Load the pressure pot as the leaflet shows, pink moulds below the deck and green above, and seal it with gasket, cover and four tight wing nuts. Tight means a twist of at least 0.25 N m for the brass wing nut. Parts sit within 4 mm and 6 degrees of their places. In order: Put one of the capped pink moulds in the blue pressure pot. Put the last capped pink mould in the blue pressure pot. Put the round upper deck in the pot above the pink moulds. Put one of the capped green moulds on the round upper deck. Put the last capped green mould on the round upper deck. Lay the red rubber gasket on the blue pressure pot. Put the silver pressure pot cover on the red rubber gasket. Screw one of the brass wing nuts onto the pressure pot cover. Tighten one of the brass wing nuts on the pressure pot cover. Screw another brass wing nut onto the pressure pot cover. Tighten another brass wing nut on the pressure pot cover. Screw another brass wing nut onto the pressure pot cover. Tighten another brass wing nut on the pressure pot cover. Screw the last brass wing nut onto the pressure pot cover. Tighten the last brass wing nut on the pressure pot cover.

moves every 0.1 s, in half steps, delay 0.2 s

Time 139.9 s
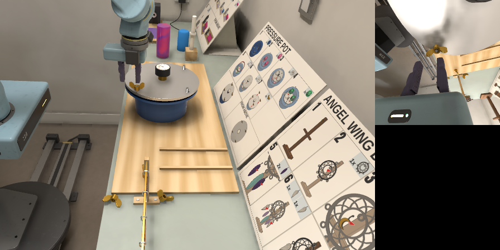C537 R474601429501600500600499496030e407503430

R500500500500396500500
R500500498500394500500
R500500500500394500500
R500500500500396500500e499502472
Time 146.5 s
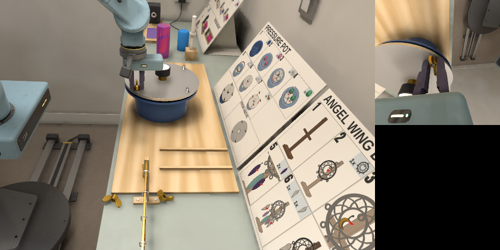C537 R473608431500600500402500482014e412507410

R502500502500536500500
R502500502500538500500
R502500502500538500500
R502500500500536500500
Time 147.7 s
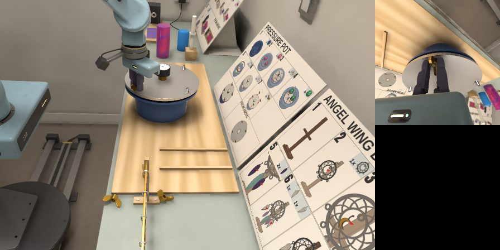C537 R473608433500600500424500565014e411506417

R502500500500538500500
R502500500500538500500
R502500500500538500500
R502500500500536500500
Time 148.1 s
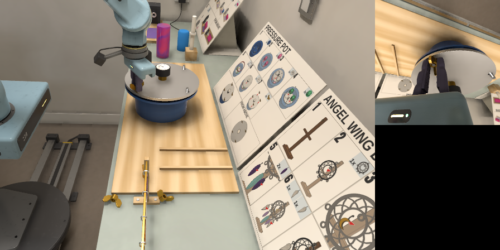C537 R473608433500600500443500582014e411506419

R502500500500538500500
R502498500500538500500
R502498500500536500500
R502500500500536500500
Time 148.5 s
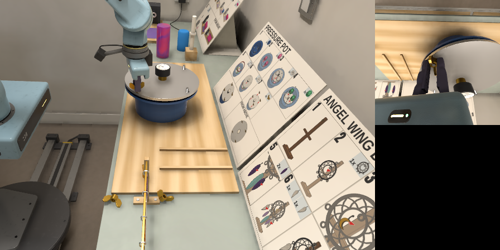C537 R474608433500600500472500596014e411505421

R502500500500530500500
R502500500500522500500
hold
hold
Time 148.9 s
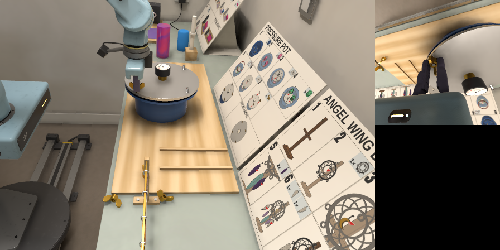C537 R474608433500600500494500600014e412505423

R500500500500500500500
hold
R500500500500502500500
R500500500500508500500
R500500500500516500500
R500500500500526500500
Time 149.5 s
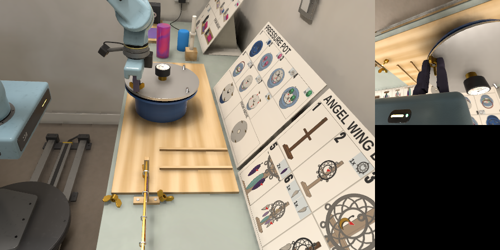C537 R474608433500600500500500600014e412505424

R502500500500534500500
R502498498500538500500
R502498498500538500500
R502498498500538500500
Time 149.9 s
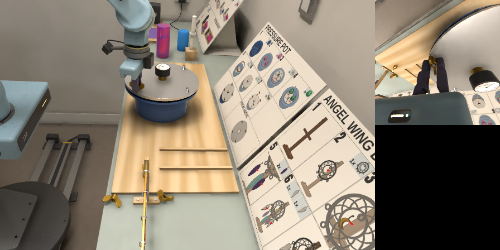C537 R475608433500600500521500598014e412506425

R502498498500538500500
R500498498500538500500
R500498498500538500500
R502498498500538500500
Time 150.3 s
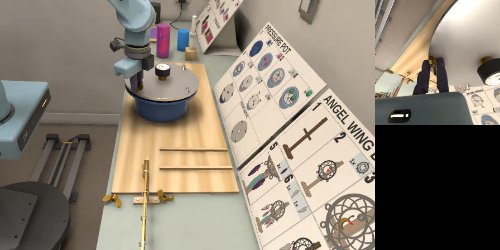C537 R475608433500600500548500588014e412506427

R502498498500538500500
R502498498500536500500
R502498498500536500500
R502498498500538500500
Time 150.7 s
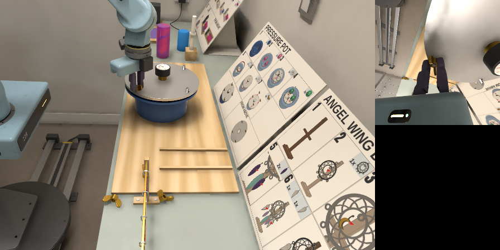C537 R476608433500600500571500571014e412506429

R500498498500538500500
R500498498500538500500
R500498498500538500500
R500498498500538500500
